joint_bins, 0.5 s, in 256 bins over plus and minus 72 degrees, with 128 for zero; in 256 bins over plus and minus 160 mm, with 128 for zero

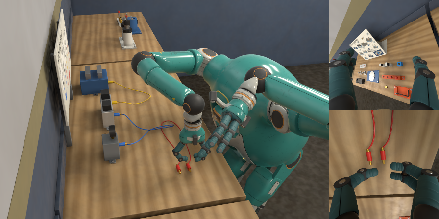R joints 131 28 -83 104 102 -81 -59, 368 94 53, 0 0 -100, -95 31 0, 23, tips 0 -21 129, 12 20 130, -12 19 130. L joints 28 113 38 128 -107 84 -74, 501 360 332, 83 25 -50, -23 -67 -71, 126, tips 0 75 145, 12 -74 147, -12 -74 147. Torso joints 368. Base. Camera 934 906 859, -42 -75 -51, -87 49 0

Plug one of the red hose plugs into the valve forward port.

127 131 121 143 112 134 139 47 128 128 128 128 128 128 128 128 128 128 128 128 128 128 128 128 255 128 128 128 128 128 128 128 128 128 129 128 128 128
